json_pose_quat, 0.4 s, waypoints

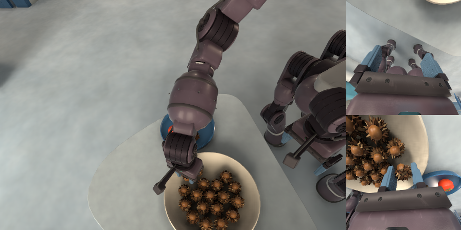R 726 -72 471, -2 0 -100, 49 -87 -1, 36. L 452 78 583, 0 0 -100, 0 -100 0, 94. Camera 804 179 1113, -18 -59 -78, -88 46 -15
{"right": {"position": [0.726, -0.072, 0.471], "rotation": [0.003, -0.967, -0.254, 0.007], "gripper": 0.036}, "left": {"position": [0.452, 0.078, 0.583], "rotation": [0.000, -1.000, 0.000, 0.001], "gripper": 0.094}}

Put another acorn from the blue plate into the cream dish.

{"right": {"position": [0.726, -0.070, 0.441], "rotation": [0.003, -0.967, -0.254, 0.003], "gripper": 0.027}}
